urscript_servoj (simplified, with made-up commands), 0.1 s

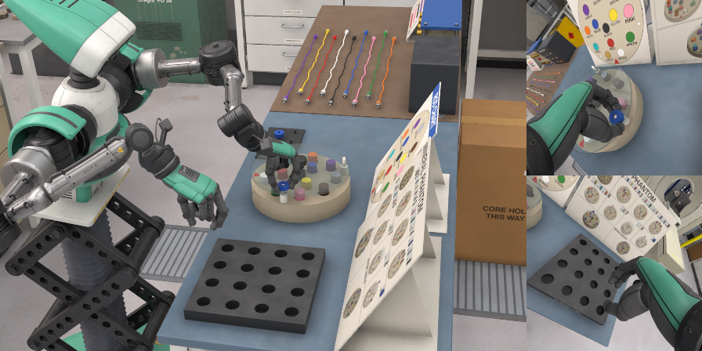R joints 103 92 -70 126 84 -80 33, 433 -343 181, 0 0 -100, 100 1 0, 31, tips 15 24 124, 23 70 125, 6 70 125, -10 40 66, -22 39 59. L joints 108 2 -94 78 67 -104 113, 542 -52 95, 1 -1 -100, -74 -67 0, 23, tips 15 -28 125, 24 -64 126, 7 -67 126, -10 -40 66, -21 -39 60. Torso joints 231. Base. Camera 849 -1540 1039, -20 83 -52, 98 20 -5
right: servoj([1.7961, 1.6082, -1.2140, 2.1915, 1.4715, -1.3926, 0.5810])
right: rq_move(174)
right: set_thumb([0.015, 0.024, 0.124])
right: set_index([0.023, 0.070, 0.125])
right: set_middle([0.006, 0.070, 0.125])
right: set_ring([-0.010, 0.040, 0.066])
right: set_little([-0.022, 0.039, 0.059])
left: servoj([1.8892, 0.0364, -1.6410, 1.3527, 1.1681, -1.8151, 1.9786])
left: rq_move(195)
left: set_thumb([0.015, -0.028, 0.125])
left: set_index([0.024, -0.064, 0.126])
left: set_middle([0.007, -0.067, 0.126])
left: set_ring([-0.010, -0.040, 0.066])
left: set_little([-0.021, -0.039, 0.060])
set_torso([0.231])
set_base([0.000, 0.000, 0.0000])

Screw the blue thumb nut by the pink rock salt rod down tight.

right: servoj([1.7972, 1.6100, -1.2132, 2.1933, 1.4731, -1.3925, 0.5814])
right: rq_move(175)
right: set_index([0.023, 0.069, 0.125])
left: servoj([1.8862, 0.0165, -1.6392, 1.3251, 1.1787, -1.8467, 2.0020])
left: rq_move(240)
left: set_thumb([0.016, -0.043, 0.120])
left: set_index([0.022, -0.058, 0.123])
left: set_middle([0.006, -0.059, 0.122])
left: set_ring([-0.010, -0.040, 0.063])
left: set_little([-0.020, -0.039, 0.057])
set_base([0.000, 0.000, 0.0001])
